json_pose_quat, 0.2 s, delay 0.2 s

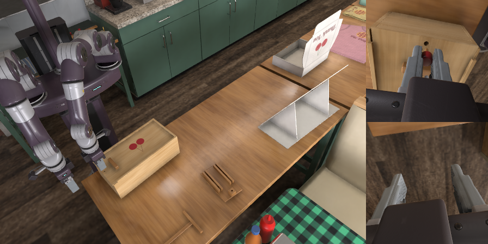R 436 -233 183, 0 0 -100, 100 9 0, 65. L 422 -98 162, 0 1 -100, -100 -9 0, 16. Base. Camera 1240 -154 1092, -60 36 -71, 60 79 -10
{"right": {"position": [0.436, -0.233, 0.183], "rotation": [0.000, 0.673, 0.739, 0.001], "gripper": 0.065}, "left": {"position": [0.422, -0.098, 0.162], "rotation": [0.003, -0.738, 0.674, 0.002], "gripper": 0.016}, "base": [0.000, 0.000, 0.000]}

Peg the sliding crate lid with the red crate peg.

{"left": {"position": [0.425, -0.098, 0.156], "rotation": [0.002, -0.738, 0.674, 0.002], "gripper": 0.000}}
